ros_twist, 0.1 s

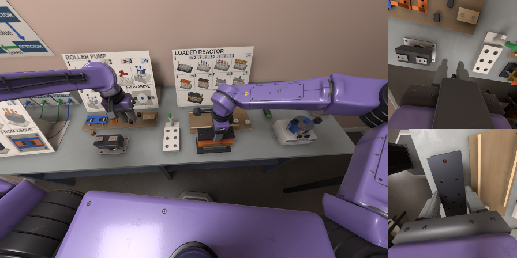R 414 -66 119, 0 0 -100, 99 16 0, 58. L 424 308 162, 0 0 -100, 15 -99 0, 25. Base. Head 5 59. Camera 117 6 620, 52 5 -85, 9 -100 0

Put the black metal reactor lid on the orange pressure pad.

right_twist: {linear: {x: -0.003, y: -0.004, z: -0.019}, angular: {x: 0.00, y: 0.00, z: 0.00}}
right_gripper: {position: 0.052}
left_twist: {linear: {x: 0.000, y: 0.000, z: 0.000}, angular: {x: 0.00, y: 0.00, z: 0.00}}
left_gripper: {position: 0.025}
cmd_vel: {linear: {x: 0.000, y: 0.000}, angular: {z: 0.00}}
head: {pan: 0.00, tilt: 0.00}
